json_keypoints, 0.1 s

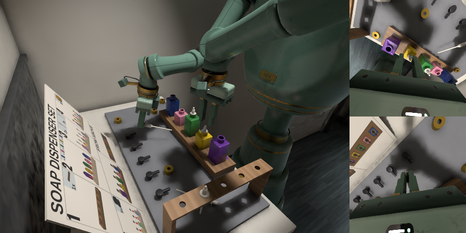R 498 -193 85, 19 -9 -98, -46 -89 -1, 9. L 352 -12 171, 0 0 -100, 34 -94 0, 22. Base. Camera 687 368 493, -42 -73 -54, -88 48 4
{"right": {"points": [475.8, -182.9, 202.1, 504.6, -180.5, 84.8, 491.3, -205.9, 84.5]}, "left": {"points": [351.5, -12.0, 291.3, 359.2, -31.7, 171.2, 344.6, 8.2, 171.3]}, "base": [0.0, 0.0, 0.000]}

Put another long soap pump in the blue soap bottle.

{"right": {"points": [456.6, -184.4, 219.5, 498.5, -191.3, 106.8, 490.2, -209.5, 106.6]}, "left": {"points": [377.4, 24.5, 294.9, 384.7, 5.1, 174.8, 370.1, 45.0, 175.0]}, "base": [0.2, 0.2, 0.000]}
